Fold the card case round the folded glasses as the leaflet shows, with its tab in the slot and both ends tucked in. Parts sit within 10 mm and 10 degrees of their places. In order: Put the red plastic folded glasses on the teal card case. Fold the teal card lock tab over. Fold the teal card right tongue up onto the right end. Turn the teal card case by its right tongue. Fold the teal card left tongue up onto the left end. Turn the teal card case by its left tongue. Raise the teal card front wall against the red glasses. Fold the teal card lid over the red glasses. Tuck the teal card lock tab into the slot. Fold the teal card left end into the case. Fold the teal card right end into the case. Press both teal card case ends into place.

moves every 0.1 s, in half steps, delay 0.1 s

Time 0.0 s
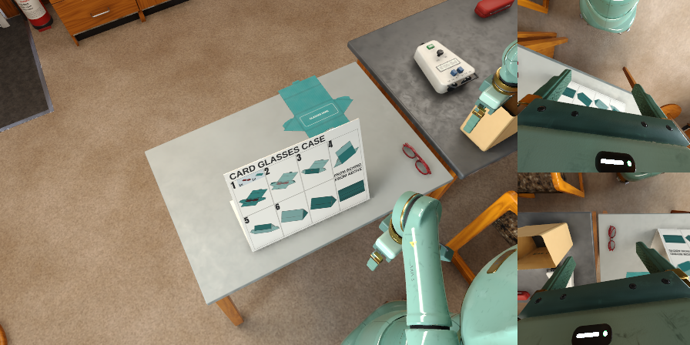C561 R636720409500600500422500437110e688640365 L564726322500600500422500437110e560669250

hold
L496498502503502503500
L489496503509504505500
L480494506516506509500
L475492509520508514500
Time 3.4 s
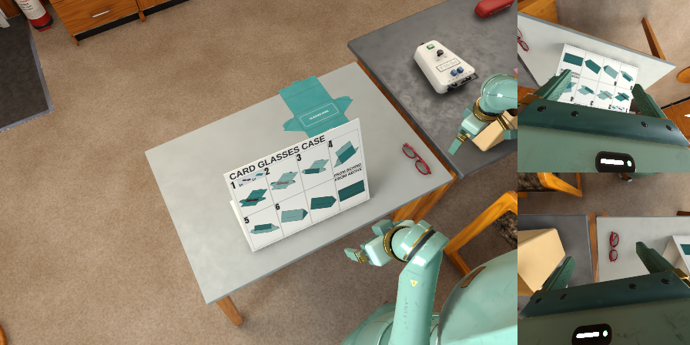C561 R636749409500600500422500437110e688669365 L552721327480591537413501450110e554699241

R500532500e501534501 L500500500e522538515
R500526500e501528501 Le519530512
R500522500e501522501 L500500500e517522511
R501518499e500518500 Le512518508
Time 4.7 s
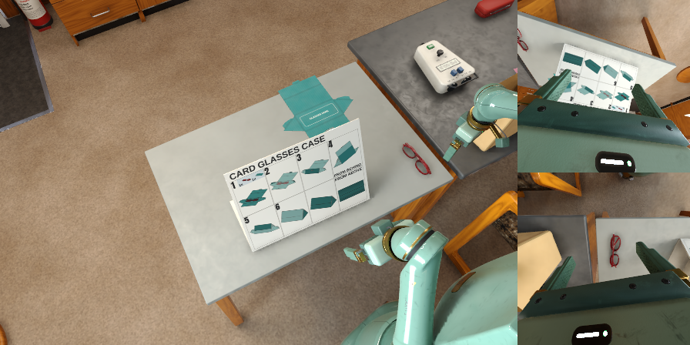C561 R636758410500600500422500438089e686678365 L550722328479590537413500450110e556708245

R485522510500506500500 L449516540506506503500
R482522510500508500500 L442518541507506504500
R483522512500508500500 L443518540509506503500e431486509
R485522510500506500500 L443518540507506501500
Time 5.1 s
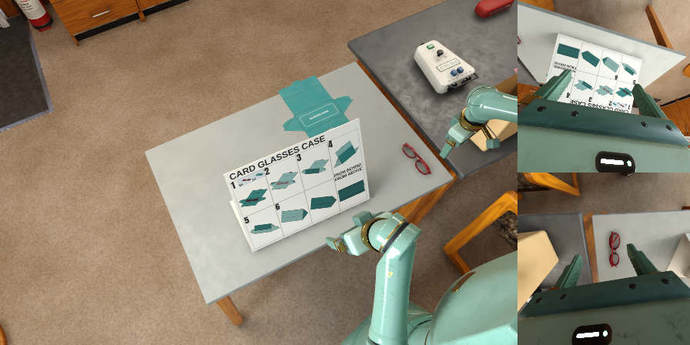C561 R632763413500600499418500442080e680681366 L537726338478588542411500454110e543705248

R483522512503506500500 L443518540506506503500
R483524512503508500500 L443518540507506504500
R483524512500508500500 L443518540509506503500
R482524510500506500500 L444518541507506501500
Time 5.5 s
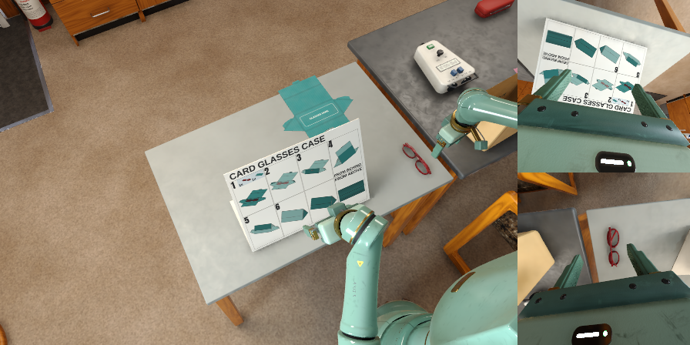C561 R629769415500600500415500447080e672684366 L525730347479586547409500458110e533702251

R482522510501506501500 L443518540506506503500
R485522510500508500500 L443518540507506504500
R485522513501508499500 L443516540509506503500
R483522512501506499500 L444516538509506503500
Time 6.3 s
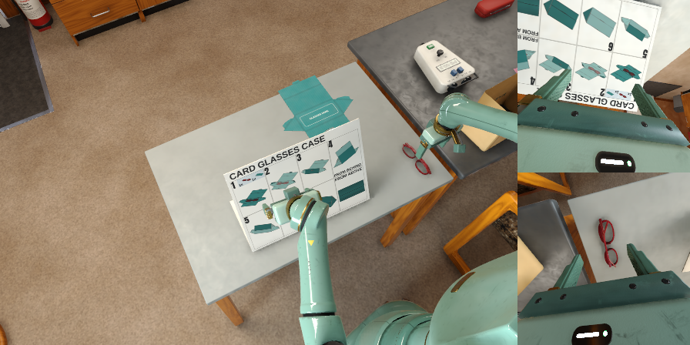C561 R622778420500600500411500455080e652685368 L502738363479580556406500466110e521693261

R493510504 L474508519
L489502509503502500500
hold
R500498500
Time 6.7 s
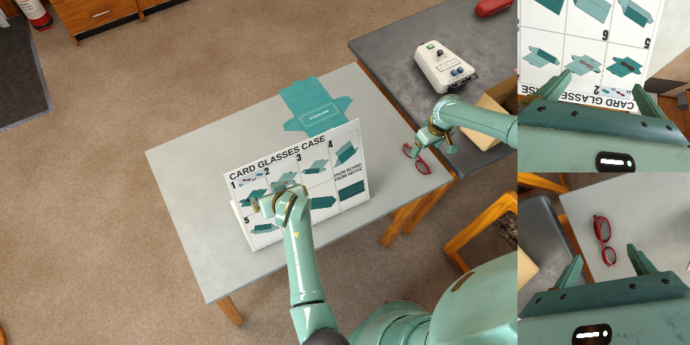C561 R620780421500600500410501457080e649685368 L497739367480579558405500468110e520691263

hold
hold
hold
R501500501500500500484 L505490486497498500500
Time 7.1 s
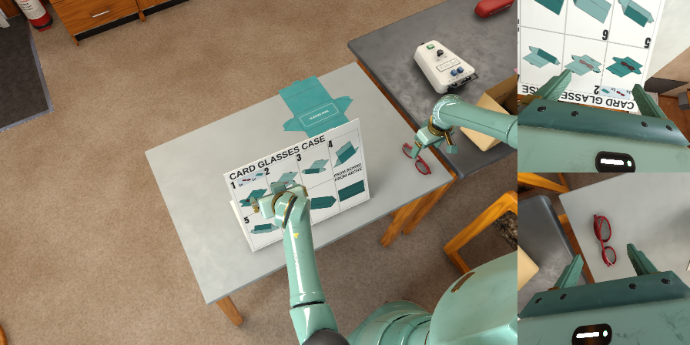C561 R620780421501600500410501457079e649685368 L497739366480579558405500468110e520691263

R500502503 L511480471494494497500e494502480
R497502503 L516470457490492496500
R499504501 L520464444489490495500
R500506503 L522462441487488493500
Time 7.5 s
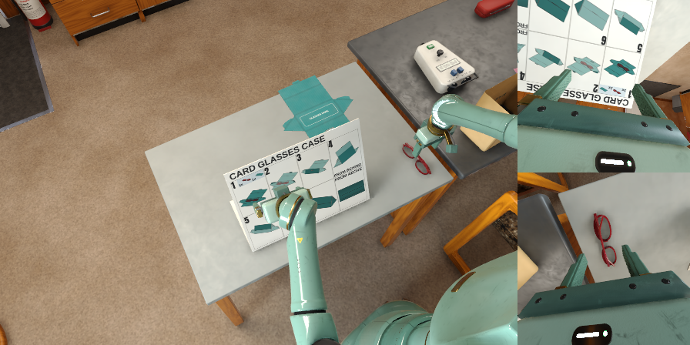C561 R620781422500600500410501457064e644683368 L500733358479582552407500462110e519693257

R500506503 L524464440484488493500
R499504501 L522462441486490495500
L521460440486490495500
Re482492502 L521462437484488493500
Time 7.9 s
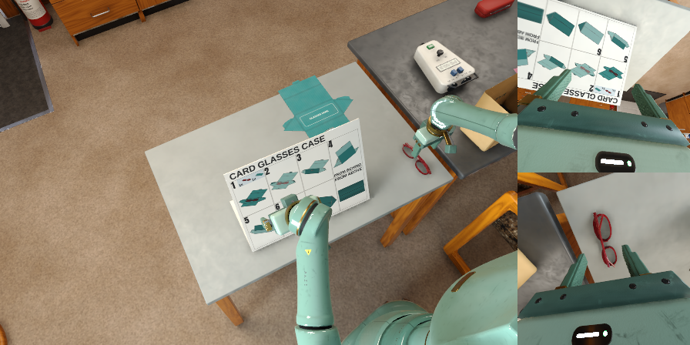C561 R620782422500600500410500457064e639681369 L505725345479588542411500455110e520695252

L520466439486488492500
L513482460
L505494486496498499500
hold
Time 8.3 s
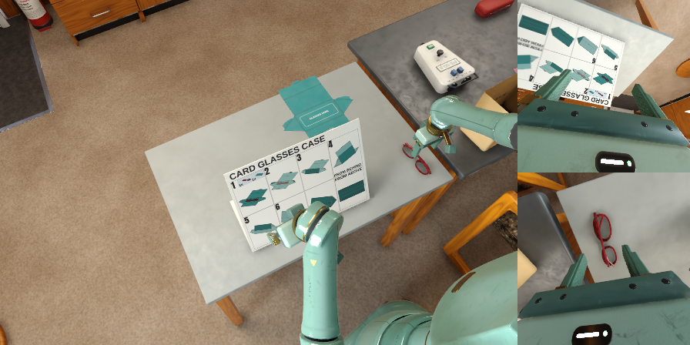C561 R620782422500600500410501457064e637681369 L508720337480591536413500450110e521696249

L500500500
R501502499e506504500 L500502500
R500510497e517522497 L503512503e500512506
R500526497e520542494 L503528503e504530507
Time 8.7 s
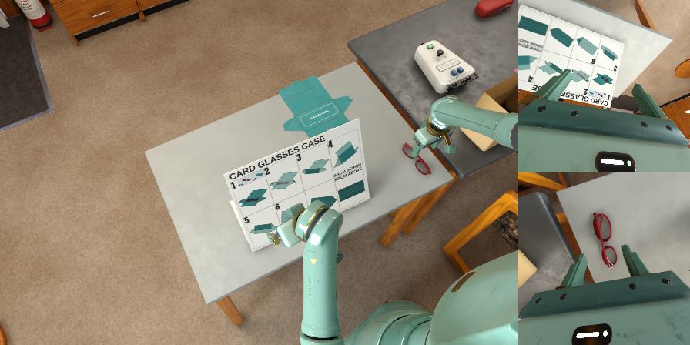C561 R620783422501600500410501457064e639682369 L508721337480591535413500450110e521697250

R503542500e494540500 L501540501e507544504
R501546501e483536503 L500544500e509548503
R497538500e507552496 L500538500e507546504
R500524500e532564484 L501524499e507540507
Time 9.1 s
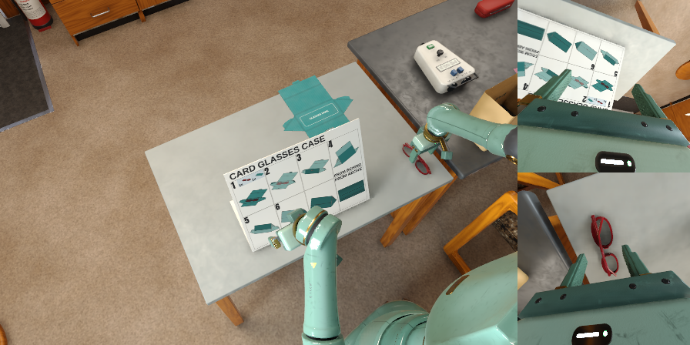C561 R620792422500600500410500457064e639692368 L508731337480591535413500450110e523707251

R501508501500500500500 L501508499500500500500
hold
hold
R500500497
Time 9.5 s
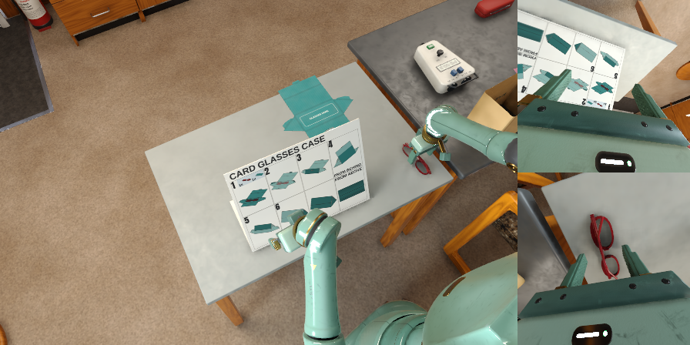C561 R620793422500600500410500457064e641696367 L508732337480591535413500450110e524709251

R501500499 L501500499
Re506510494 L501498499
R501498499e515522490
Re524532487 L500498500e503516508
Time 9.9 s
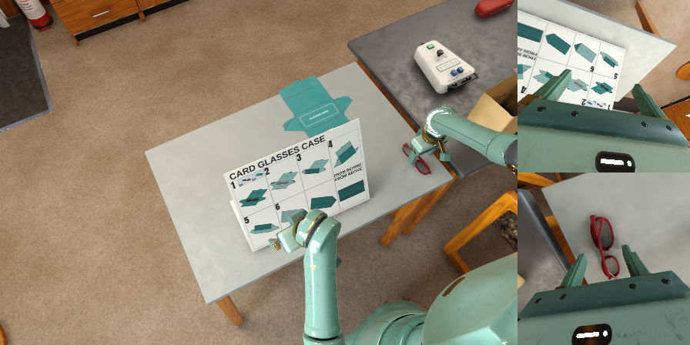C561 R620793422500600500410500457064e643699366 L508732337480591535413500450110e524710251

R500498500e529540486 Le502522513
Re529548486 Le499528516
Re529552486 Le499532518
Re527552489 Le499534521
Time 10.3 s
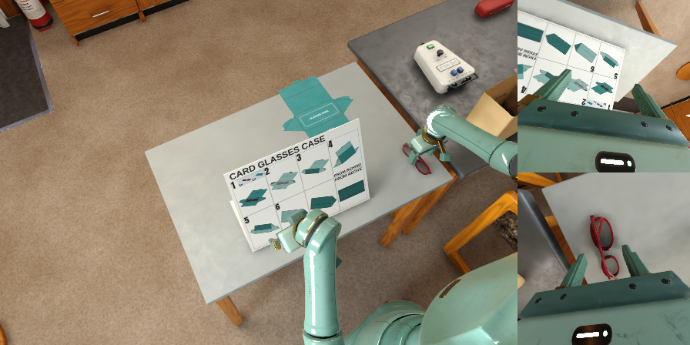C561 R620793422500600500410500457064e649709363 L508732337480591535413500450110e524716254

Re522552491 Le498536523
Re520548494 Le498536526
Re517544497 Le498534526
Re511540497 Le498530523
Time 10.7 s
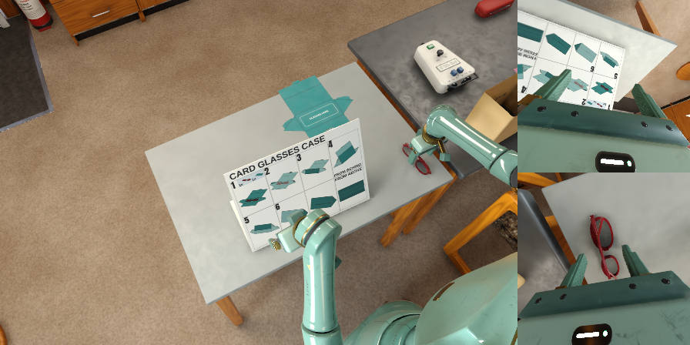C561 R620793422501600500410501457064e654720361 L508731337480591535413500450110e523723259

R500500500e507532498 Le498524520
Re506524500 L500500500e498518514
R501502499
hold
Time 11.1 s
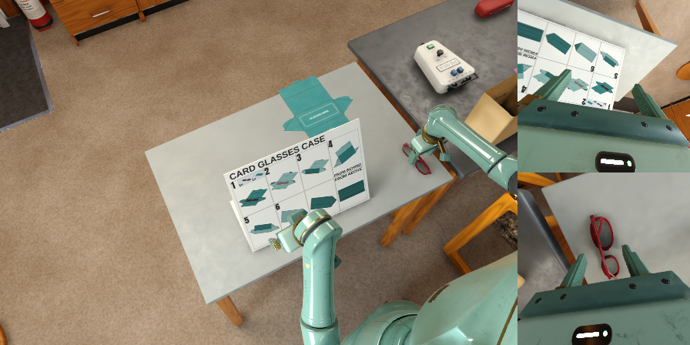C561 R620793422500600500410500457064e656725360 L508731337480591535413500450110e523727262

R500500500
hold
hold
R499502501
R497504503
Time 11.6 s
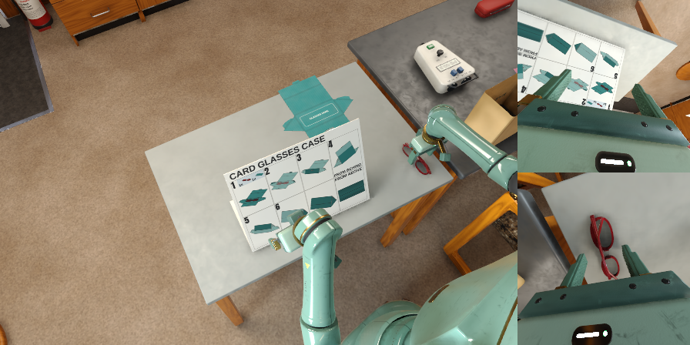C561 R620793422500600500410500457064e655725361 L508731337480591535413500450110e523727262

R496506504500498500500
R497508506
R496508507
R496508507
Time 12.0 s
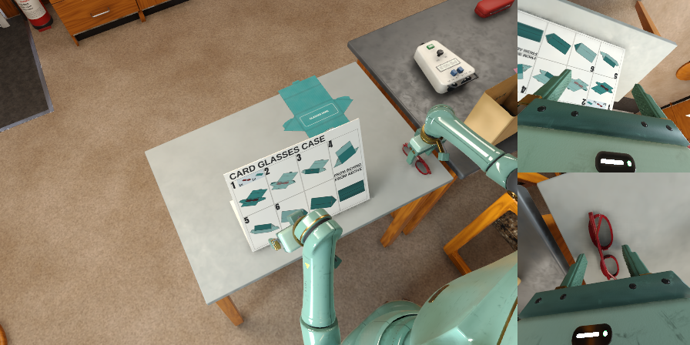C561 R619795424500600500410500456064e653724362 L508732337480591535413500450110e523727262

R497510503
R499510499
R499508499
R500506500
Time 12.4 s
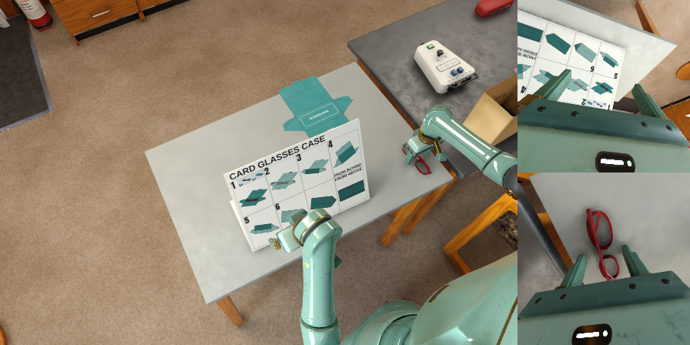C561 R618797424500600500410500456064e652723363 L508732337480591535413500450110e523727262

hold
hold
R500502500500500500497
hold
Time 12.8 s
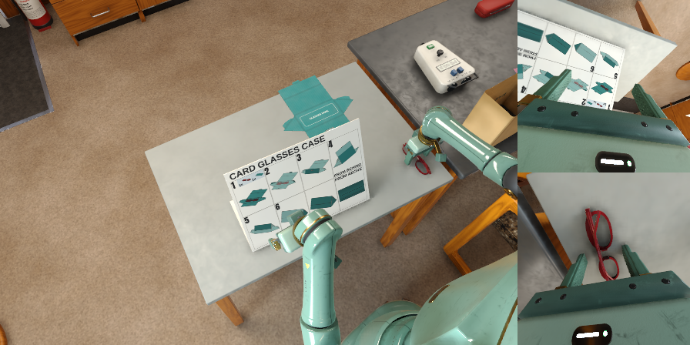C561 R618797424500600500410500456061e652723363 L508732337480591535413500450110e523727262

R500502500500500500497
hold
R501502499500500500497
hold
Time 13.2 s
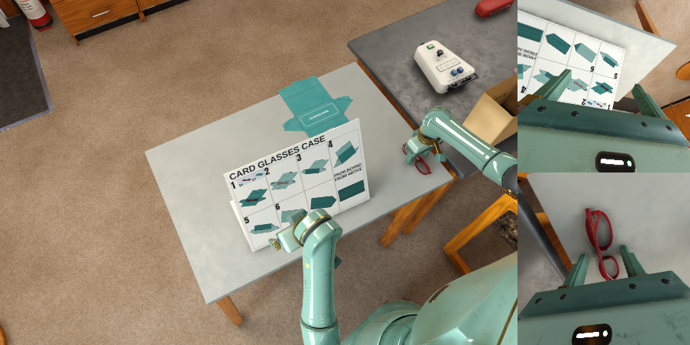C561 R618797424500600500410500456055e652723363 L508732337480591535413500450110e523727262

R501502499500500500497
hold
R501502499500500500497
hold
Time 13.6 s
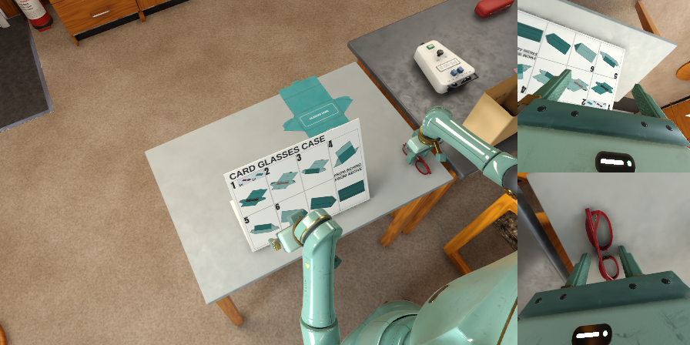C561 R618797424500600500410500456049e652723363 L508732337480591535413500450110e523727262

R500502500500500500497
hold
R500502500500500500497
hold
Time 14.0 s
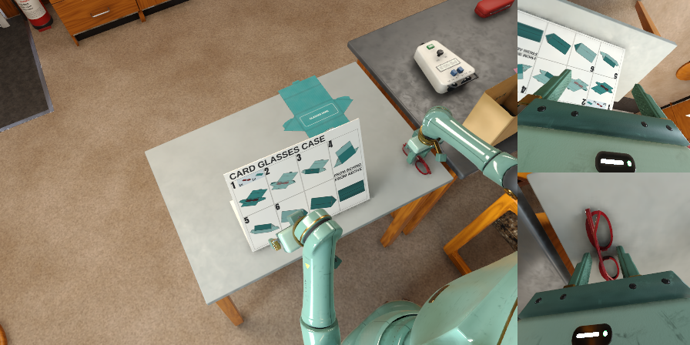C561 R618797424500600500410500456043e652723363 L508732337480591535413500450110e523727262

R500502500500500500497
hold
R500502500500500500497
hold
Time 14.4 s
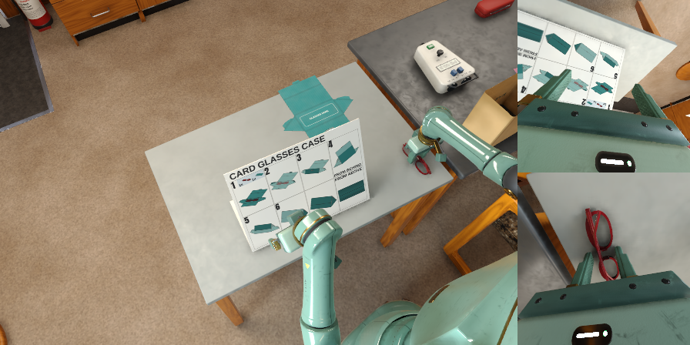C561 R618797424500600500410500456037e652723363 L508732337480591535413500450110e523727262

R501502499500500500497
hold
R501502499500500500497
hold
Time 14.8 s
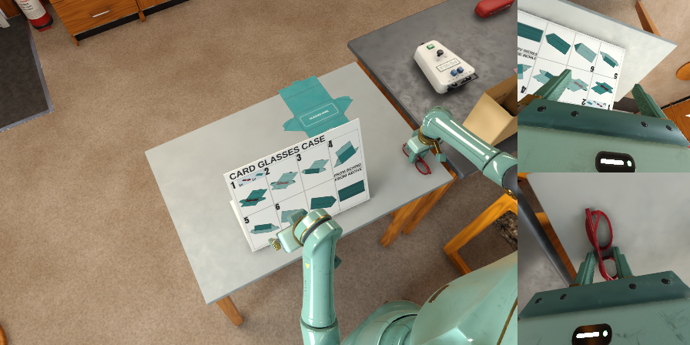C561 R618797424500600500410500456031e652723363 L508732337480591535413500450110e523727262

R500502500500500500497
hold
R500502500500500500497
hold
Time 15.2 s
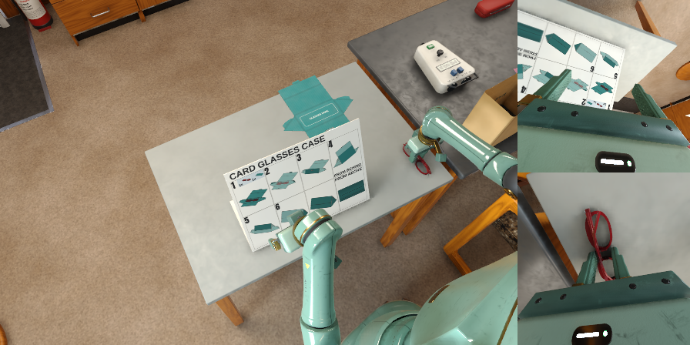C561 R618797424500600500410500456024e652723363 L508731337480591535413500450110e523727262

R501502499500500500497
hold
R500502500500500500497
hold
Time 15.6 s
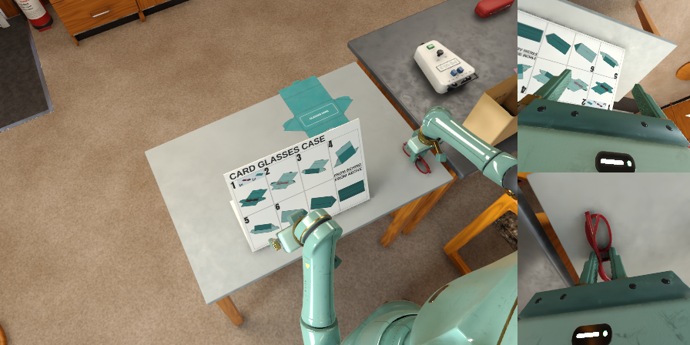C561 R618797424500600500410500456019e652723363 L508732337480591535413500450110e523727262

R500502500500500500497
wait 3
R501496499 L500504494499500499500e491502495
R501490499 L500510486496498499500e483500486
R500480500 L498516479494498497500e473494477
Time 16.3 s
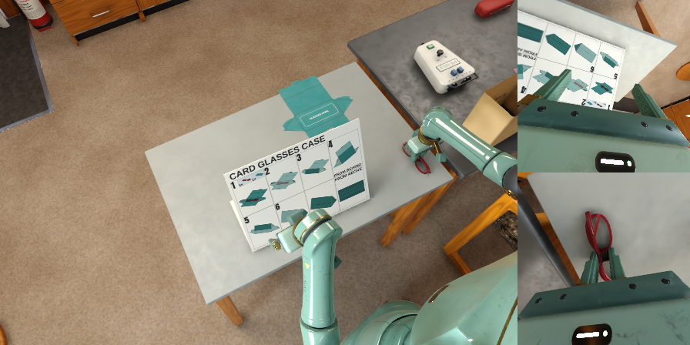C561 R619797424500600500410500456019e653724362 L508732336480592534413500450110e521727261

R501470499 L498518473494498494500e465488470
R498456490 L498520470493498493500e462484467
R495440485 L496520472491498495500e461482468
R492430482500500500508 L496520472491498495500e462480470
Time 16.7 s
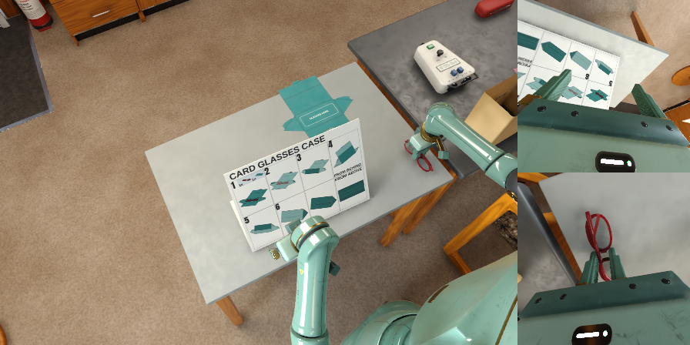C561 R618787422500600501410500456020e656726360 L507737330483594528415500448110e513724254

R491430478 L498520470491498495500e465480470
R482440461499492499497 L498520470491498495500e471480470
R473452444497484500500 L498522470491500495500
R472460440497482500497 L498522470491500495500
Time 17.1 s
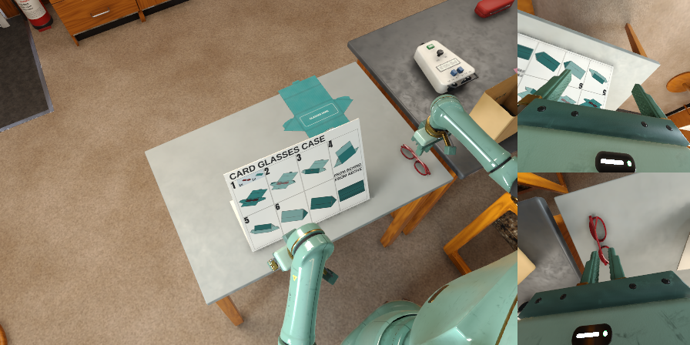C561 R615775416500600501412500452014e657728356 L507741325486596522415500447110e507721247

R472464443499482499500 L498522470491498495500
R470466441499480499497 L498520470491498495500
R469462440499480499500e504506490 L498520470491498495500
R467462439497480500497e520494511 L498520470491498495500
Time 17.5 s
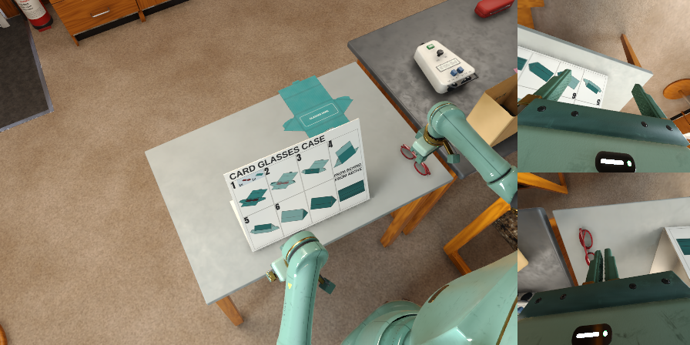C561 R609767403500600501420501440006e657731351 L506746318490598516416500446110e507721242

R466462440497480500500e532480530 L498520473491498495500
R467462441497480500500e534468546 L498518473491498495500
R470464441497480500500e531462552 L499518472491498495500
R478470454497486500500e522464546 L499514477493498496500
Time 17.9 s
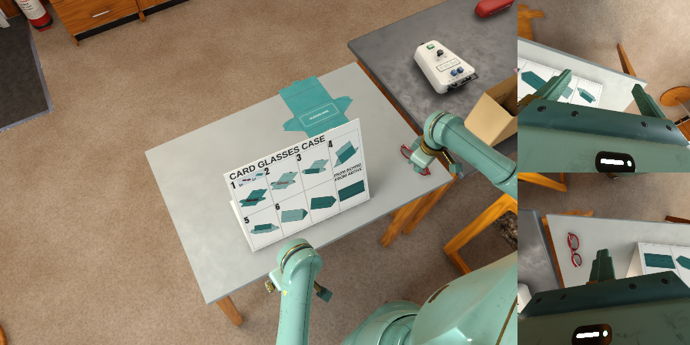C561 R602759390500600501430501429000e664725360 L506750312494599510417500445110e506720238

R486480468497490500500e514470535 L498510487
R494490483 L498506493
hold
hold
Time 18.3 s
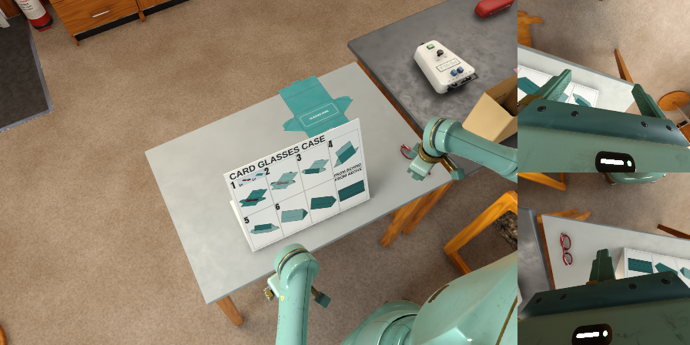C561 R599755384500600500434500425000e665721364 L505753309495600507417500444110e507720237

L500498500
hold
hold
R509510511500504500540e511496503
R519520524500510500540e521492504
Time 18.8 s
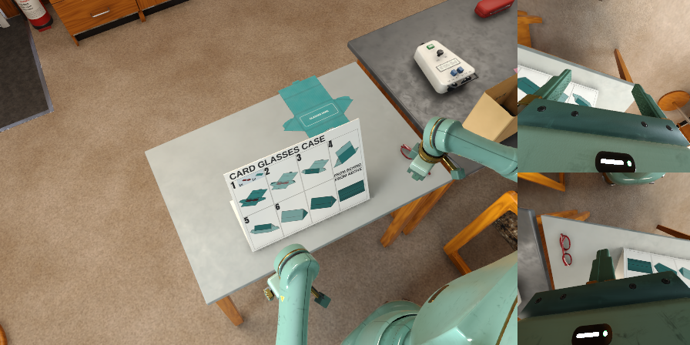C561 R600757386500600500433500426034e666721365 L505752309495600507417500444110e506720237

R532530536500514500540
R539538546500518500524
R540542551500520500500
R537544551503520500500
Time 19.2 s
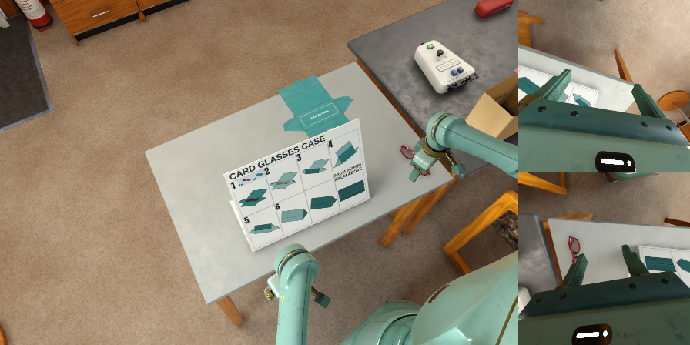C561 R607764395500600499424500435064e670721363 L505752309495600507417500444110e506720237

R537544551503520500500
R537542551500520500500
R538542553500522500500
R537542549503520500500e497506494
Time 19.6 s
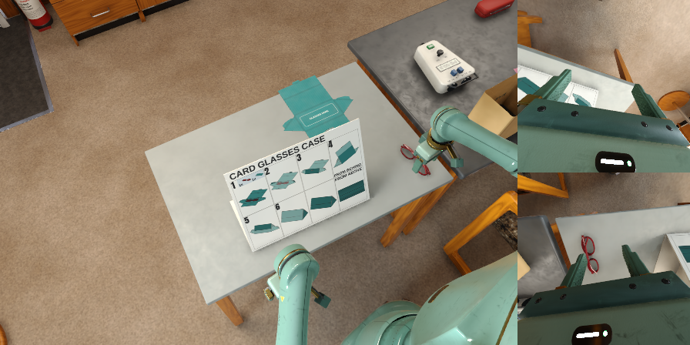C561 R616775408501600499414500449064e671722361 L505752309495600507417500444110e506720237

R529544539503514500500
R521546528
R512546522
R505544518
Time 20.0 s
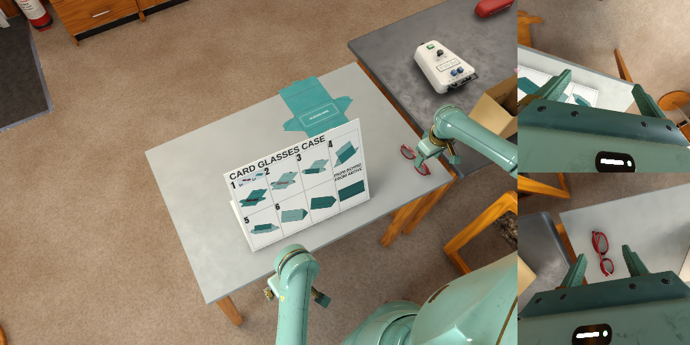C561 R620785414501600499412500453064e669723361 L505752309495600507417500444110e506720237

R502532513501502501500
R502520507
R500510503
hold
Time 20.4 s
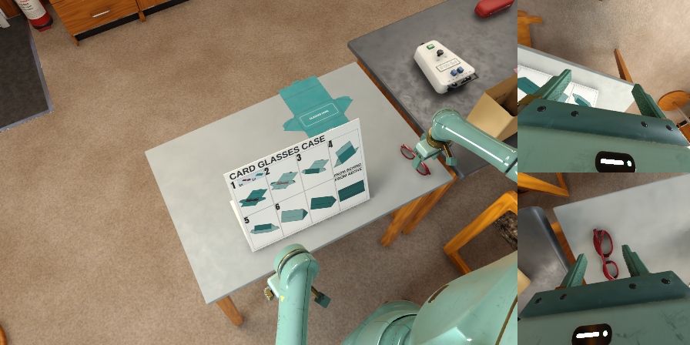C561 R621789415500600500411500454064e667723361 L505752309495600507417500444110e506720237

hold
hold
R503506500500498500497
R501512501
R501520501
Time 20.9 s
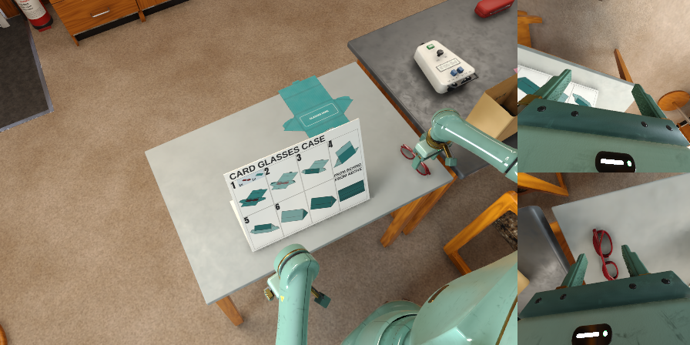C561 R621791416500600500412500453061e667723361 L505752309495600507417500444110e506720237

R500524500500498500500
R501522499
R503516497
R501514499501500499503
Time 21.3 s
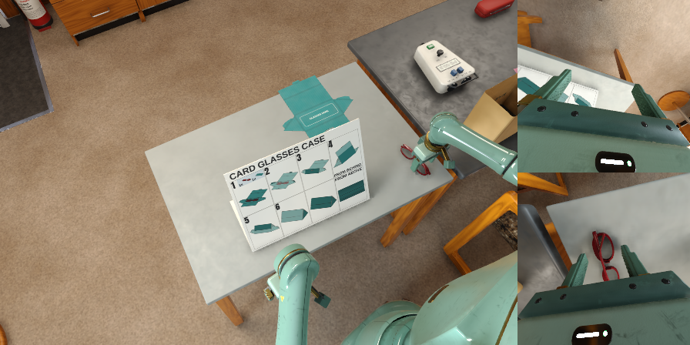C561 R621795416500600500412500452061e665724361 L505752309495600507417500444110e506720237

R500512500
R500506500500500500497
R501504499
R501502499
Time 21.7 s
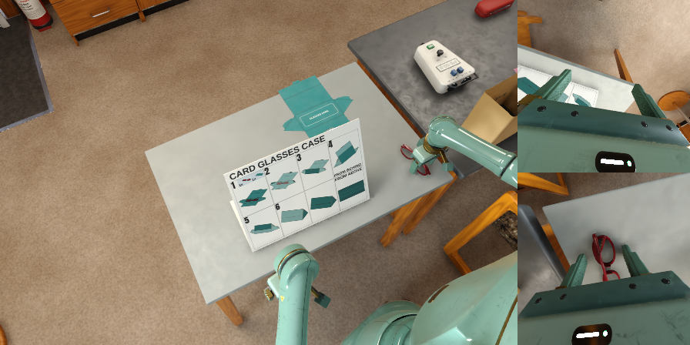C561 R621797415501600500412501452061e664724361 L505752309495600507417500444110e506720237

hold
hold
hold
R501500499500500500503
R500500500500500500503
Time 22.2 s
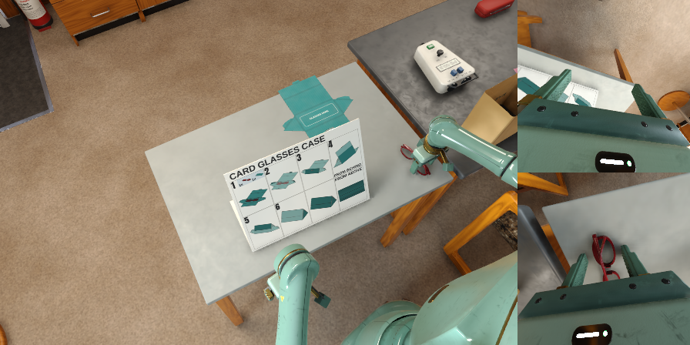C561 R621797415501600500412500452064e664724361 L505752309495600507417500444110e506720237

R499500499500500500497
hold
hold
R500504500
hold
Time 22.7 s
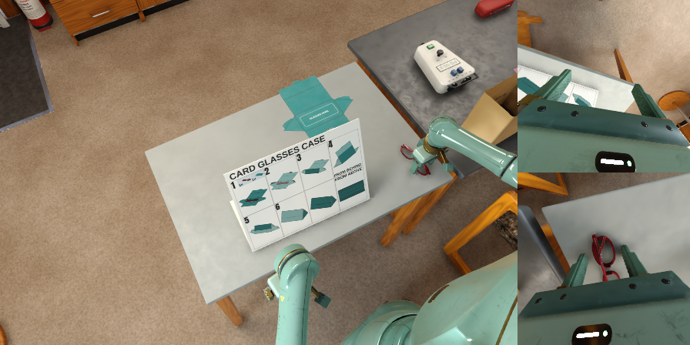C561 R621797415500600500412500452061e664724361 L505752309495600507417500444110e506720237

hold
R500504500500500500503
R500504500500500500503
R500504500500500500497
